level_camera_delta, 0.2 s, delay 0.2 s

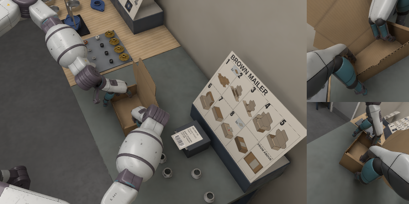R -60 1175 703, 3 100 -2, -45 3 89, 3, tips 22 50 151, 31 73 153, 5 72 153. L -176 1164 857, -7 99 11, -92 -2 -40, 74, tips 21 6 153, 21 -121 155, 9 -54 93. Base. Camera 1201, 0 81 59, 100 0 0

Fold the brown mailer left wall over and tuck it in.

R501516498497500500497t503525489i499481493m502489496 L500504508502497506500t500500500i500500500m501500500
